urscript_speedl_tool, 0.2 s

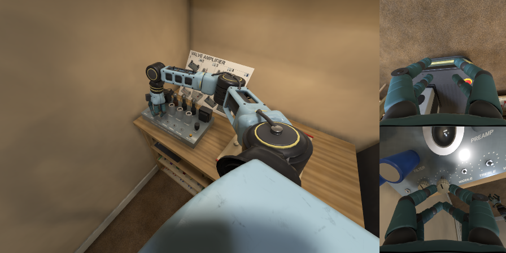R -176 476 488, -17 98 -12, 57 0 -82, 18, tips 18 -17 130, 19 18 130, -19 5 126, -19 -5 126. L -214 981 -310, 7 99 -7, -60 10 79, 40, tips 19 28 131, 19 -28 131, -19 -28 131, -19 27 131. Base. Head -47 50. Camera 1399, 0 77 64, 100 0 0

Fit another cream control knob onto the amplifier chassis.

speedl(in_tool([0.000, -0.002, 0.006, 0.00, 0.00, 0.00]), a=5) # right
rq_move(246) # right
set_thumb([0.000, -0.009, 0.008]) # right
set_index([0.000, -0.008, -0.008]) # right
set_middle([0.000, 0.000, 0.000]) # right
set_ring([0.000, 0.000, 0.000]) # right
speedl(in_tool([0.000, 0.000, 0.000, 0.00, 0.00, 0.00]), a=5) # left
rq_move(164) # left
set_thumb([0.000, 0.000, 0.000]) # left
set_index([0.000, 0.000, 0.000]) # left
set_middle([0.000, 0.000, 0.000]) # left
set_ring([0.000, 0.000, 0.000]) # left
set_base([0.000, 0.000, 0.00])
set_head([0.00, 0.00])
